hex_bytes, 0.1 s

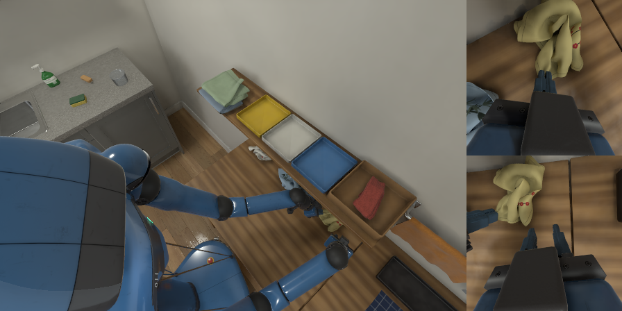R 366 1065 218, 39 83 40, 71 0 -70, 35. L 319 1109 364, 59 81 -3, -5 0 -100, 2. Base. Camera 1138, -7 84 54, 100 9 0

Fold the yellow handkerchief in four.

8377B384B7EB7FD821A507BA7BA7C6800800800FF5800800800
